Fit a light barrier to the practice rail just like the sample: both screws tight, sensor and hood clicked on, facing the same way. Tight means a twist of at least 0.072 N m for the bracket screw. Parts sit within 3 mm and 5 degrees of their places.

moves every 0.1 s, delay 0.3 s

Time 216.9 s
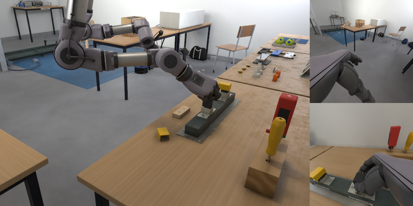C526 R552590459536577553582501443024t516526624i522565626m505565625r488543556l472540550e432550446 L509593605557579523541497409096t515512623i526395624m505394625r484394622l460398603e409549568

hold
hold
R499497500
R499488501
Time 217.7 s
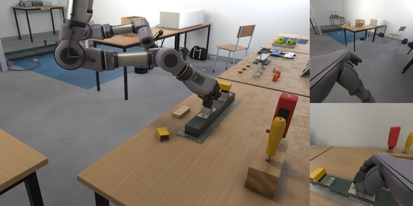C526 R552588459536577553582501443024t516526624i522565626m505565625r488543556l472540550e432550445 L509593605557579523541497409096t515512623i526395624m505394625r484394622l460398603e409549568

R500502500500499498500
R500505500500499496500
R500505499
R500503499
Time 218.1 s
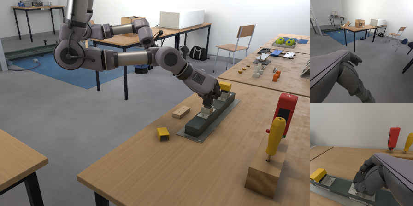C526 R552588459536577553582501443024t516526624i522565626m505565625r488543556l472540550e432550445 L509593605557579523541497409096t515512623i526395624m505394625r484394622l460398603e409549568

R501502500t503538483
R500501501
R499501501
R498501500
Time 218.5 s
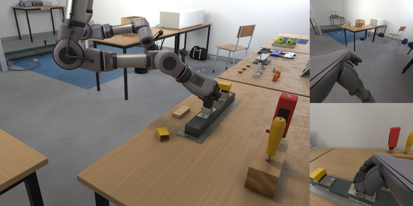C526 R552589459538576553583498444024t516526624i522565626m505565625r488543556l472540550e431549445 L509593605557579523541497409096t515512623i526395624m505394625r484394622l460398603e409549568

hold
R500500499
R501501499
R502501500
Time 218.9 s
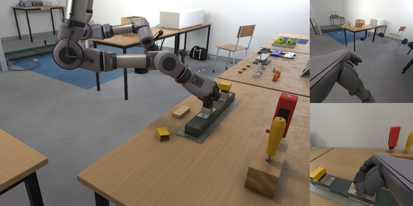C526 R551590459538576553583498444024t515526624i522565626m505565625r488543556l472540550e431549445 L509593605557579523541497409096t515512623i526395624m505394625r484394622l460398603e409549568

hold
R501500501
R500502500
R500504500
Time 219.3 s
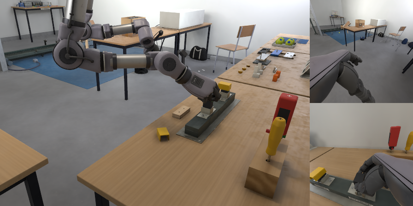C526 R552590459538576553583498444024t515526624i522565626m505565625r488543556l472540550e431549445 L509593605557579523541497409096t515512623i526395624m505394625r484394622l460398603e409549568

hold
hold
R500500499
hold
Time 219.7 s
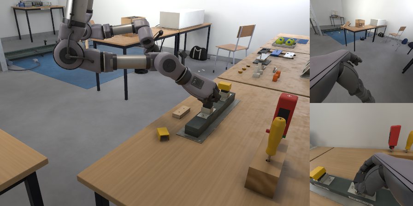C526 R552591459538576553583498444024t515526624i522565626m505565625r488543556l472540550e432549446 L509593605557579523541497409096t515512623i526395624m505394625r484394622l460398603e409549568

R500501500
R500506500
R500511500
R500513500
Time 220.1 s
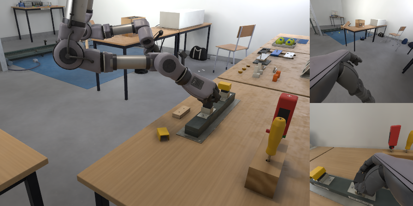C526 R552591459538576553583498444024t515526624i522565626m505565625r488543556l472540550e431549445 L509593605557579523541497409096t515512623i526395624m505394625r484394622l460398603e409549568

R500513500
R500511500
R499513500
R499513500500500501500
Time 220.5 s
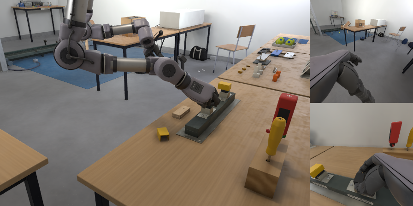C526 R552595459538576553583498444024t516526624i522565626m505565625r488543556l472540550e432550446 L509593605557579523541497409096t515512623i526395624m505394625r484394622l460398603e409549568

R499511501
R499507501
R499503501
R499499501
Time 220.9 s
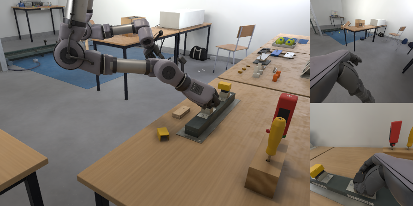C526 R552596459539575554583497444024t517525624i522563625m505563624r488543556l472540550e432549445 L509594605557579523541497409096t515512623i526395624m505394625r484394622l460398603e409549568

R499497501
R500497501
hold
hold
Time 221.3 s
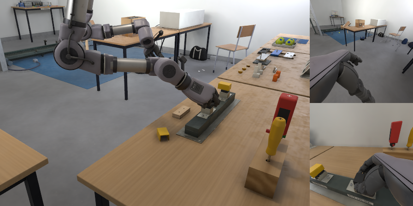C526 R552595459538576553583498444024t515526624i522564626m505564625r488543556l472540550e432550445 L509594605557579523541497409096t515512623i526395624m505394625r484394622l460398603e409549568

R500499500t502521494i499489496m500491496
R500500500t501500500i500499500m500499500
Rt500499500i500501500m500501500
hold
R498494499t500500499i500501500m500501500
R497486497
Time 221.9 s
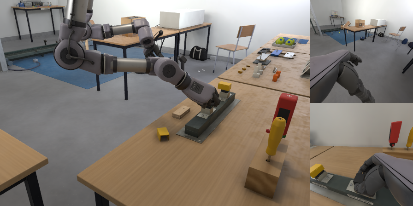C526 R552595459538576553583498444027t516524624i522565626m505565625r488543556l472540550e432550446 L509593605557579523541497409096t515512623i526395624m505394625r484394622l460398603e409549568

R496478494t500496500i500504500m500504500
R496475494t500495500i501508499m500508499r500498505l500499504
R498484496t500497501i501506500m500507500r500497506
Ri500503500m500503500r500497507l500499504
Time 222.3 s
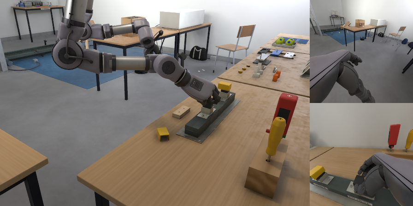C526 R551591458538576553583498444029t515523624i522567626m505567626r488543556l472540550e431549444 L509593605557579523541497409096t515512623i526395624m505394625r484394622l460398603e409549568

R500500500r500499505l500499504
Rt500501500r500500504l500499504
Rl500499504
B496494500
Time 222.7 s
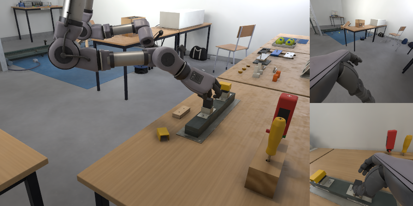C526 R550586456538576553583498444040t515519624i523574626m505574625r489539563l473539555e430548441 L509593605557579523541497409096t515512623i526395624m505394625r484394622l460398603e409549568

B490483500
B483470500
B477460500
B473453500
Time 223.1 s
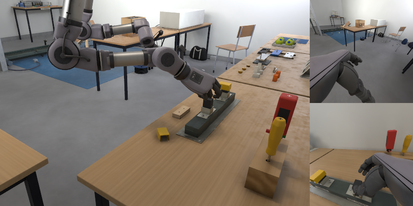C526 R550586455538575554583498444039t515520624i523574626m505574625r489540566l473538559e429548440 L508593604557579523541497409096t515512623i526395624m505394625r484394622l460398603e409549567

B471449500
B470447500
B471450500
B474455500
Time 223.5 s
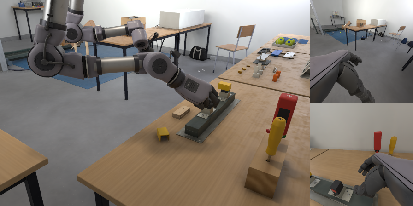C526 R542586435538576553583498444039t515520624i523574626m505574625r489540566l473538560e423548422 L501593584557579523541497409096t515512623i526395624m505394625r484394622l460398603e402549550

B479464500
B485475500
B492487500
hold
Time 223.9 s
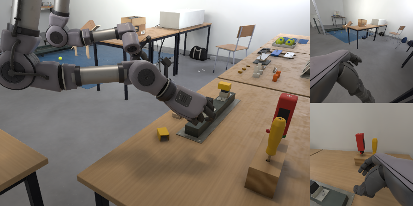C526 R534586411538576553583498444039t515520624i523574626m505574625r489540566l473538560e414548398 L492594560557579523541496409096t515512623i526395624m505394625r484394622l460398603e394549526

hold
hold
hold
hold
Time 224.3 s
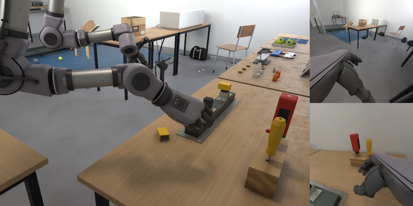C526 R532586406538576553583498444039t515520624i523574626m505574625r489540566l473538560e411548391 L491593555557579523541497409096t515512623i526395624m505394625r484394622l460398603e391549518

hold
hold
hold
R489508509499488501500t500497500i500503500m500503500
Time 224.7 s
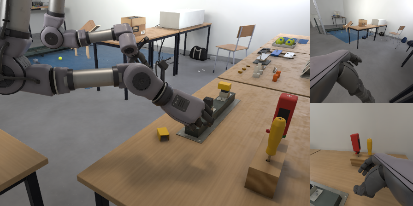C526 R532586406538576553583498444039t515520624i523574626m505574625r489540566l473538560e412548391 L491593555557579523541497409096t515512623i526395624m505394625r484394622l460398603e391549519

R479516519498476502500t500493500i501507500m500507500
R474520523497472502500
R475520523497471502500
R475522524497470501500
R476523523497471501500
